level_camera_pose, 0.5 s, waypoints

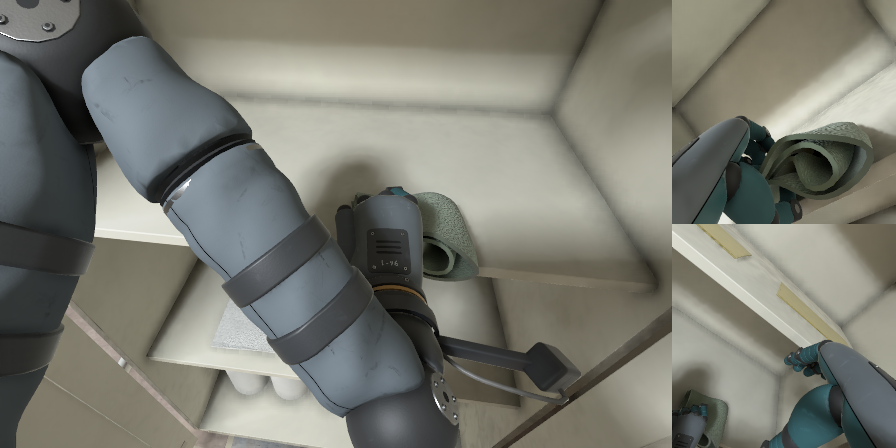R 66 -52 150, 12 94 31, 19 -33 93, 96, tips 15 -12 123, 21 106 124, 4 106 125, -13 107 122, -28 104 102. L 57 288 271, 2 73 68, -2 68 -73, 7, tips 18 -30 106, 19 -59 108, 6 -45 72, -10 -40 63, -21 -39 57. Camera 1263, 0 71 71, 100 0 0
R517487287512594531519467593096t500500500i500500500m500500500r500500500l500500500 L514572318502573568498568427007t500500500i500500500m500500500r500500500l500500500

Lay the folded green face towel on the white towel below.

R516487288512595530519468593096 L514563316502584555498555416000t501491496i502510495m500499496r500499495l500499496
